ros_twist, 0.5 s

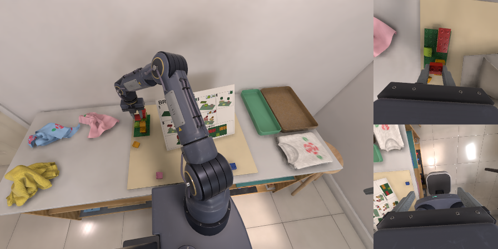R 375 32 485, 0 0 -100, 0 -100 0, 110. L -219 654 129, 0 -1 -100, 100 -2 0, 31. Base. Head 82 55. Camera -20 74 832, 8 57 -82, 99 -14 0

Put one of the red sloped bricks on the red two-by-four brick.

right_twist: {linear: {x: 0.001, y: 0.000, z: 0.000}, angular: {x: 0.00, y: 0.00, z: 0.00}}
right_gripper: {position: 0.110}
left_twist: {linear: {x: 0.033, y: 0.144, z: -0.035}, angular: {x: 0.00, y: 0.00, z: 0.00}}
left_gripper: {position: 0.000}
cmd_vel: {linear: {x: 0.000, y: 0.000}, angular: {z: 0.000}}
head: {pan: 0.00, tilt: 0.00}
